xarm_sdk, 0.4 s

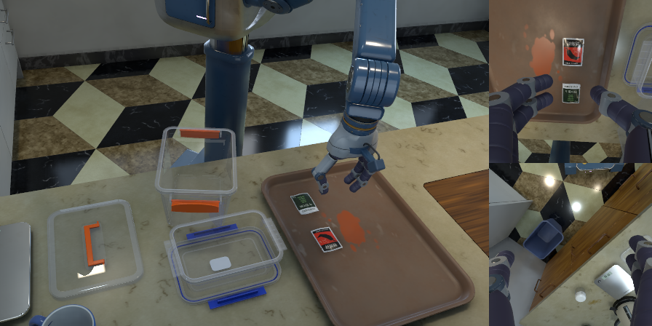R 547 -224 392, 0 0 -100, 0 100 0, 126, tips 0 -75 146, 12 74 147, -12 74 147. L 538 553 157, -5 -1 -100, 70 -72 -3, 42, tips 0 32 146, 12 -28 147, -12 -28 147. Camera 1188 601 723, -71 -27 -65, -42 90 8
right.set_servo_cartesian([547.2, -224.2, 392.4, -180.0, -0.1, -180.0])
right.set_gripper_position(850)
right.move_thumb(0.0, -74.9, 145.6)
right.move_index(11.5, 73.6, 146.7)
right.move_middle(-11.5, 73.6, 146.7)
left.set_servo_cartesian([537.9, 552.5, 157.2, -178.4, 2.5, 44.1])
left.set_gripper_position(286)
left.move_thumb(0.0, 31.6, 145.6)
left.move_index(11.5, -27.9, 146.6)
left.move_middle(-11.5, -27.9, 146.6)

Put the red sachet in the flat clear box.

right.set_servo_cartesian([547.2, -225.1, 392.3, -180.0, -0.1, -180.0])
left.set_servo_cartesian([537.9, 562.3, 151.7, -178.0, 2.3, 45.3])
left.set_gripper_position(283)
left.move_thumb(0.0, 30.8, 145.8)
left.move_index(11.5, -28.9, 146.6)
left.move_middle(-11.5, -28.9, 146.6)
